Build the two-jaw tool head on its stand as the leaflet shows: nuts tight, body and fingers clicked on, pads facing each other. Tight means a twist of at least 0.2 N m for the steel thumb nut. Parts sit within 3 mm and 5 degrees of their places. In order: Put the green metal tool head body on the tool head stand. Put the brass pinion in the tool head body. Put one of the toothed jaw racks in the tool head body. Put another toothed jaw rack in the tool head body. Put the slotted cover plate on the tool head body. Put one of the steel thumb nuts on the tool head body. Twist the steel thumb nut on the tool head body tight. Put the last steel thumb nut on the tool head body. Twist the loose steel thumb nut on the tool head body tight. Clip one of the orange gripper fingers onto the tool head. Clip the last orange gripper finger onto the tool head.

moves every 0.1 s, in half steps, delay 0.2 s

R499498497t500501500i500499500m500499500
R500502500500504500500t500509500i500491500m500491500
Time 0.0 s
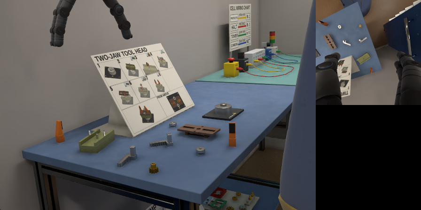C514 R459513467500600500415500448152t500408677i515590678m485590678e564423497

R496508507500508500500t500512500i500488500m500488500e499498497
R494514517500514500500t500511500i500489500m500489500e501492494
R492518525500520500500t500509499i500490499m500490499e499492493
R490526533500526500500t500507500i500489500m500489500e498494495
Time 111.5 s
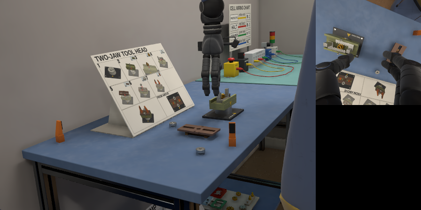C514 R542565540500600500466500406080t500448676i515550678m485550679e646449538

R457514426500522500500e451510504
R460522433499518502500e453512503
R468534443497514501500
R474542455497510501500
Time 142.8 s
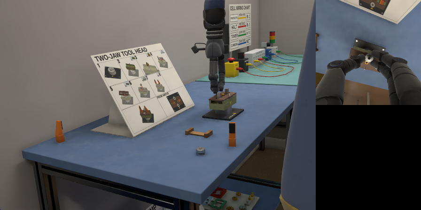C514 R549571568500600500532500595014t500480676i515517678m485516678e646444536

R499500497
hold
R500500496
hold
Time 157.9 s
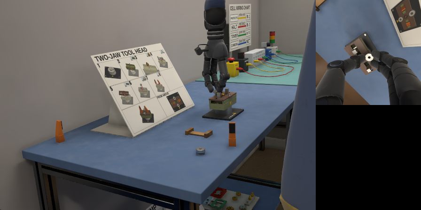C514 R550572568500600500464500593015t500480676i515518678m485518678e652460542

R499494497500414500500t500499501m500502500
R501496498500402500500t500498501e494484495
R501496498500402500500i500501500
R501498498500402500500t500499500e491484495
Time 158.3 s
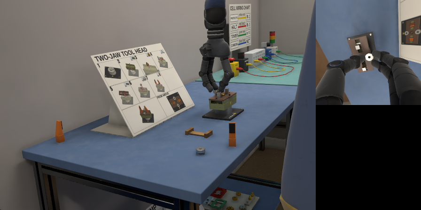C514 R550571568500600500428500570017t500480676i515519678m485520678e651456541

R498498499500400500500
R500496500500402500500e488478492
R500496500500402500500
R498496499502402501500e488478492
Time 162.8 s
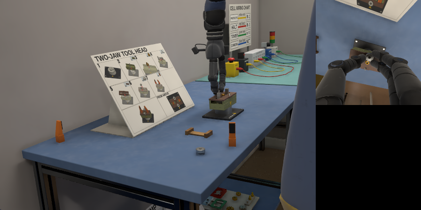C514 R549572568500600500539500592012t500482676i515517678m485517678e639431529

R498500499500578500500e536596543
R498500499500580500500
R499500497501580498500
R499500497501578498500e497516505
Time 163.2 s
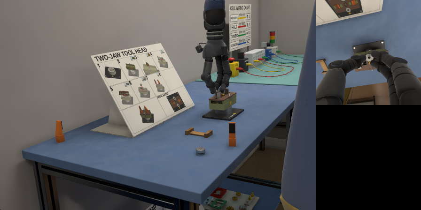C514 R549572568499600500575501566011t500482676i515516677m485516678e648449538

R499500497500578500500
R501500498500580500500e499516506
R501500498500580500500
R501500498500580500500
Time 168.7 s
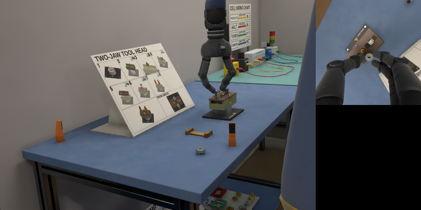C514 R550571569500600500400500493018t500479676i515520678m485520678e649448538

R498496499502400501500
R498498499502400501500e483478489
R498496499501402498500
R497494496501402498500e477474488
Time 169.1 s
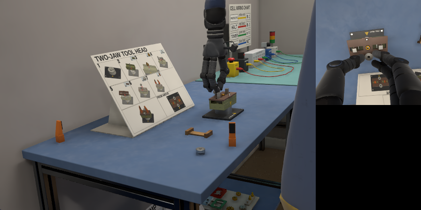C514 R550571569500600500431500427019t500479676i515520678m485520678e646443535

R497496496500402500500
R497498496500402500500e481476488
R499498497500402500500
R497496496500402500500e477474484
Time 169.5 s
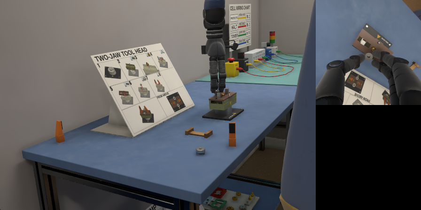C514 R549571569500600500508500400019t500479676i515520678m485520678e642436532

R498496495500398500500
R498496495500398500500
R497496496500402500500
R500498496500404500500e494498499
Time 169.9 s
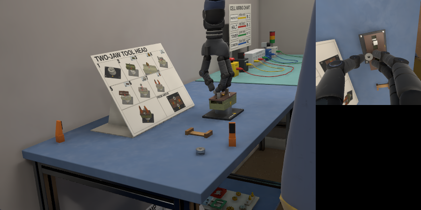C514 R549571569500600500567500426019t500479676i515520678m485520678e637429528

R500496496500406500500e504506506
R500498496499406502500e504508506
R500498496500406500500e498504504
R500496496500406500500e498506504
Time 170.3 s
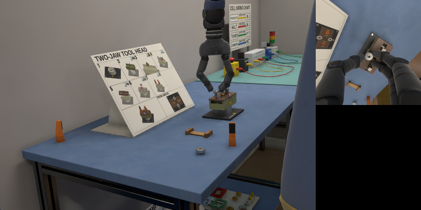C514 R549571569500600500600500499019t500479676i515520678m485520678e635427527

R498494495500404500500e501506503
R500496496500404500500e500508504
R502498496500412500500e502508505
R501504498500432500500e505518512
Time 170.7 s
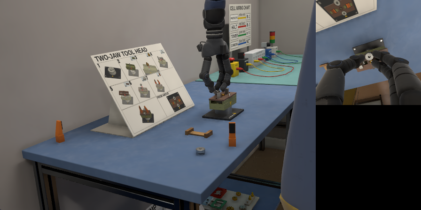C514 R549571568500600500582500557019t500479676i515520678m485520678e636427526

R499508497500456500500e509528518
R499504497500478500500e506522514
hold
hold
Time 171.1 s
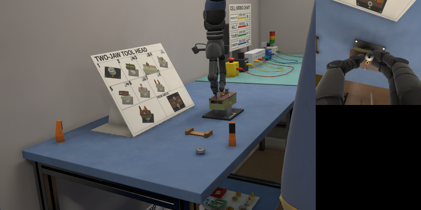C514 R549572568500600500534500594019t500479676i515520678m485520678e637429528

hold
hold
R501498498i500499500m500499500
Rt500504500i500495500m500495500
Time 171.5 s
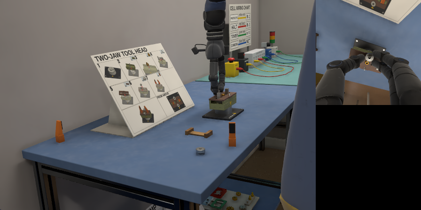C514 R549572568500600500532500595019t500479676i515520678m485520678e637430528

hold
Ri500499500m500495500
Rt500501499i500498499m500499499
Rt500504498i500496498m500497498
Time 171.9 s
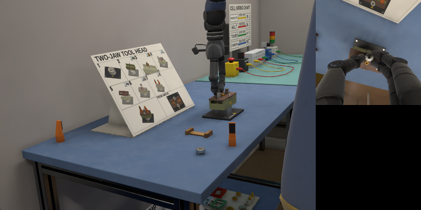C514 R549572568500600500532500595015t500481677i515518679m485517678e638430528

Ri500495498
Rt500503499i500496499m500498499
Rt500503499
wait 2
R499496497500516500500e511524514
R497496496500534500500e526548529
R497498496500554500500t500503499m500498500e541582543
R498500499500570500500i500496498e548608551
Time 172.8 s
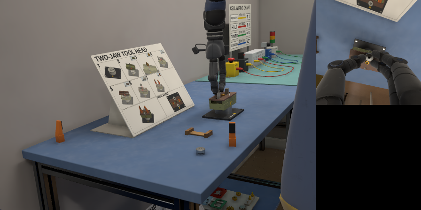C514 R549572568500600500540500592013t500482676i515517678m485517677e639431529

R500500500500578500500m500497500e536598543
R499500497501578498500m500497499
R497500496501578498500t500503499i500499500
R497500496501578498500e498520508
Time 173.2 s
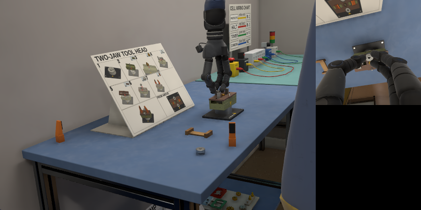C514 R549572568499600500580501560010t500482676i515514677m485516678e648449538

R499502497500580500500i500499500e498510504
R498502499500580500500
R501502498500578500500
R501502498500578500500
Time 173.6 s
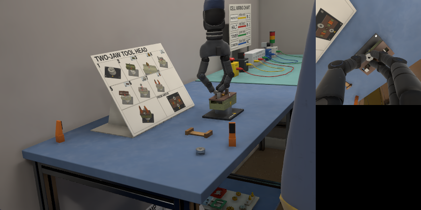C514 R549572569500600500600500506009t500483675i515514677m485515677e649452539

R501502498500580500500e503522508
R499502497500580500500
R499502497500578500500
R501502498500578500500e494496499
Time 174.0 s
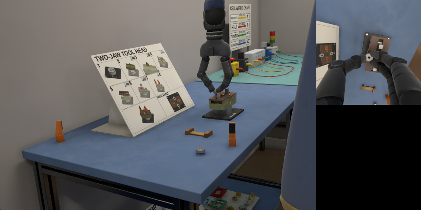C514 R549572569500600500590500456009t500483675i515514677m485515677e650456541

R501502498500580500500e488486496
R500500496501580498500
R500502496500580500500
R502502496500578500500e499506502
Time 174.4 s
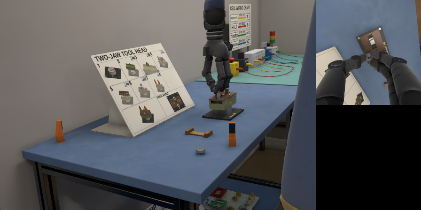C514 R549572569500600500543500410009t500483675i515514677m485515677e650456541

R502502496500578500500e493488496
R500502496500580500500
R500502496500580500500
R500502496500578500500e500514504
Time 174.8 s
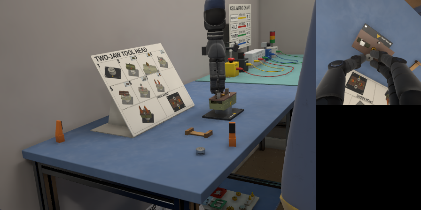C514 R549572570500600501486501401009t500483675i515513676m485515677e650456541

R500502496500578500500e493488496
R500502496500578500500
R498500495500580500500e500512504
R500502496500580500500
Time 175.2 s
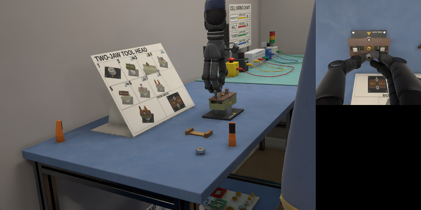C514 R550572569500600500439500421009t500483675i515514676m485515677e651456541

R498502495500578500500e496506503
R500502496500578500500
R498502495500578500500e497502501
R498502495500580500500e493488496
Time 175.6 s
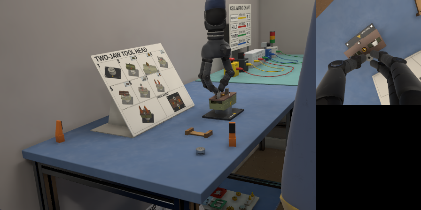C514 R550572569500600500403500475008t500484675i515514676m485515677e651458541

R498502495500580500500
R498502495500578500500e502514505
R500502496500580500500
R498502495500580500500e497502501
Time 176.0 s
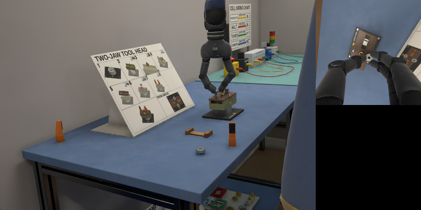C514 R550572569500600500406500534008t500484675i515514676m485515677e651457541

R497502496500580500500e493490496
R497502496500574500500
R499502497500560500500
R499502497500544500500e500512504
